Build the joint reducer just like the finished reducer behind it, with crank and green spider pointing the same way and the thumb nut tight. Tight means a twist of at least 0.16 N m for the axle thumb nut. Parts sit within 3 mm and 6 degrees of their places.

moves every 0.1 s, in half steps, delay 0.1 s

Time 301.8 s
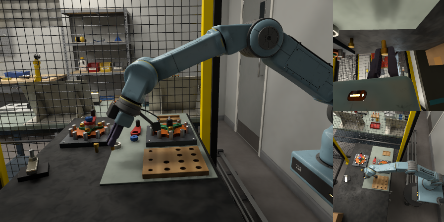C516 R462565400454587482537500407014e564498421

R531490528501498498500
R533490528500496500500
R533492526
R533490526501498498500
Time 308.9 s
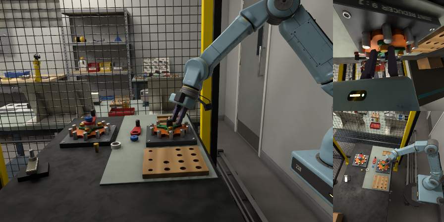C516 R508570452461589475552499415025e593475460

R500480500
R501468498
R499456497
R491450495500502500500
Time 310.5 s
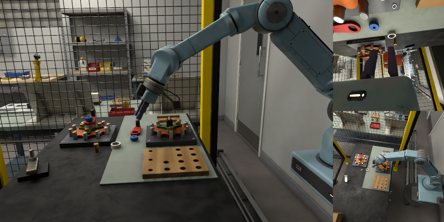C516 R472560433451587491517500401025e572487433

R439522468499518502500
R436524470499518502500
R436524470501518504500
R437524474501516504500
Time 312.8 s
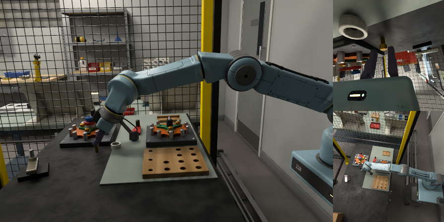C516 R443576421447585502496500400025e551522421

R491512501
R493510502
R496504501
R497502501
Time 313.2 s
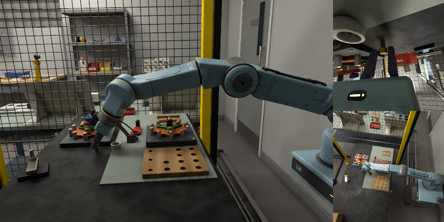C516 R441578422447585502496500400025e549526422

R498502499
hold
hold
R500500500499500502474
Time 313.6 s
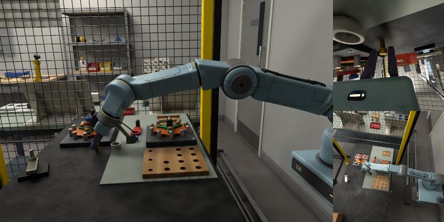C516 R441578422447585502496500400025e549527422

hold
R500500500500500500500
hold
hold
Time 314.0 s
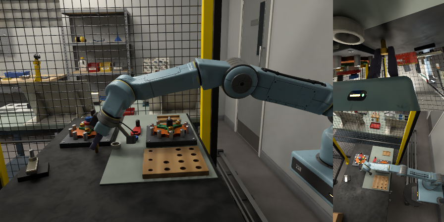C516 R441578422447585502496500400014e549526422

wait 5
R500496500
R502494501
R504488501
R506482502
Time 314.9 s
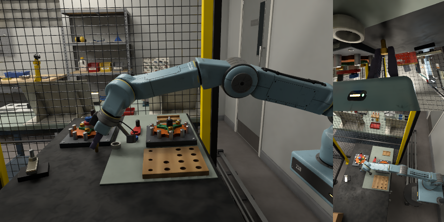C516 R441577422447585502496500400014e550525422

R506476502
R508470503
R515468505500504500500
R524468510500506500500
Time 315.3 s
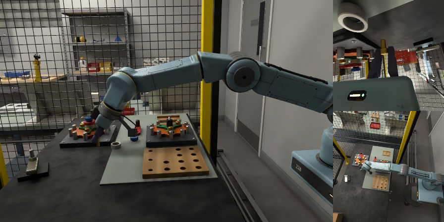C516 R443571423447585503494500400014e552519422

R531474515500510500500
R533482520500512500500
R535486521501512498500
R536486519501512498500
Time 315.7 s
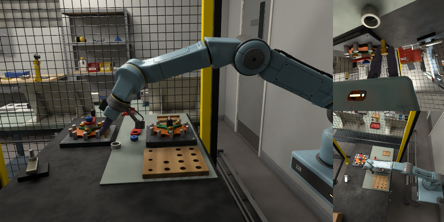C516 R450566426447585507487500401014e557508420

R534488518500514500500
R533488520498514499500
R535488522498512499500
R536486523500512500500
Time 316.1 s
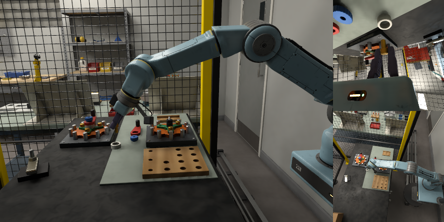C516 R458563431448585511477499403014e563499419

R537488521500514500500
R535490521501514498500
R535490522501514498500
R535490522500514500500
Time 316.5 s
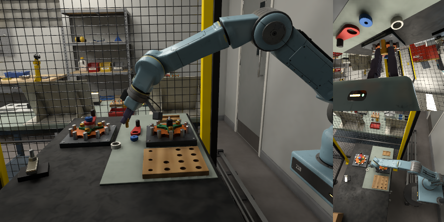C516 R466561436450585517467499406014e568493417

R534492524500514500500
R533494526500514500500e519482488
R535496527498516499500
R535496527498516499500
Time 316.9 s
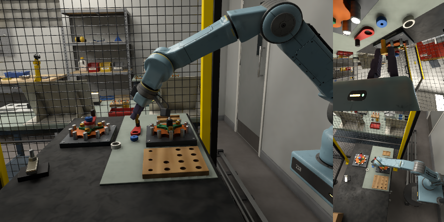C516 R473560441452585522457498410014e573488415

R533496528501516498500
R533498528501516498500
R535500527500516500500
R535500527500516500500
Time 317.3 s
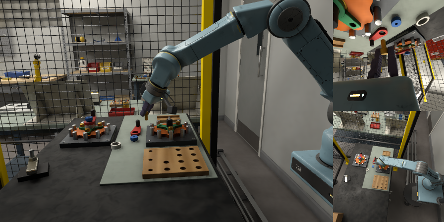C516 R481559447455585527446498416014e576485414

R532504524500516500500
R530508523500514500500
R528516518500508500500
R521524512500504500500
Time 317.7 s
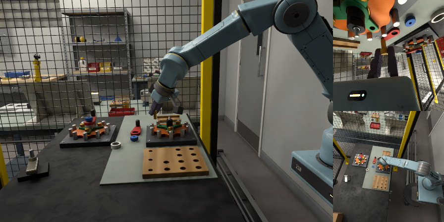C516 R487561452458585531439498421014e579483413

R514524507
R509520503
R506514500
R503508499
